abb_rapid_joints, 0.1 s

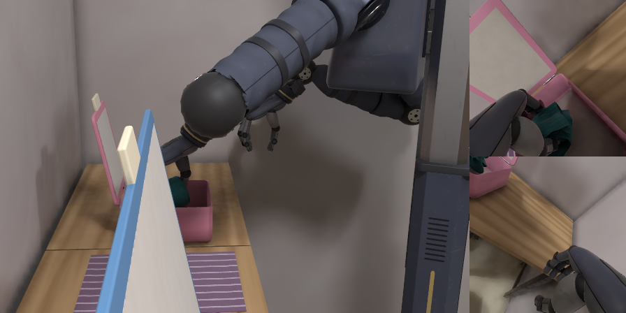R joints -19 24 -11 137 16 -75 6, 349 -179 84, 0 -1 -100, 94 35 -1, 38, tips 15 20 124, 21 73 125, 4 73 125, -12 74 121, -28 76 109. L joints 41 57 -81 128 12 -84 97, 413 226 73, 0 0 -100, -94 -34 0, 19, tips 16 -25 124, 21 -59 125, 4 -60 126, -13 -54 122, -28 -56 109. Torso joints 737. Base. Camera -138 1306 510, 34 -90 -28, -94 -35 1
T_ROB_R: MoveAbsJ [-19.0,24.1,-11.4,137.2,15.5,-74.9,5.9], vmax, fine, tool0;
T_ROB_R: g_MoveTo 37.9;
T_ROB_R: Set_thumb [14.9,20.3,124.4];
T_ROB_R: Set_index [20.8,73.4,125.1];
T_ROB_R: Set_middle [3.9,73.0,125.3];
T_ROB_R: Set_ring [-12.3,73.7,121.5];
T_ROB_R: Set_little [-27.8,75.8,108.9];
T_ROB_L: MoveAbsJ [40.7,56.6,-80.5,127.6,11.9,-83.7,97.0], vmax, fine, tool0;
T_ROB_L: g_MoveTo 19.1;
T_ROB_L: Set_thumb [15.8,-25.1,124.2];
T_ROB_L: Set_index [20.5,-58.8,125.0];
T_ROB_L: Set_middle [4.0,-59.6,125.5];
T_ROB_L: Set_ring [-12.9,-54.2,122.2];
T_ROB_L: Set_little [-27.8,-55.9,109.4];
Set_torso [736.6];
Set_base [0.0,0.0,0.0];

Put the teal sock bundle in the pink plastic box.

T_ROB_R: g_MoveTo 38.1;
T_ROB_R: Set_middle [3.8,73.6,125.2];
T_ROB_R: Set_ring [-12.3,73.7,121.4];
T_ROB_R: Set_little [-27.7,75.9,108.9];
T_ROB_L: MoveAbsJ [40.2,56.4,-80.7,126.9,11.2,-83.3,97.2], vmax, fine, tool0;
T_ROB_L: g_MoveTo 17.8;
T_ROB_L: Set_thumb [15.5,-26.4,124.0];
T_ROB_L: Set_index [20.5,-58.6,124.9];
T_ROB_L: Set_middle [4.0,-59.1,125.4];
T_ROB_L: Set_ring [-12.8,-54.4,122.0];
T_ROB_L: Set_little [-27.7,-56.3,109.3];
Set_base [0.1,0.0,0.0];
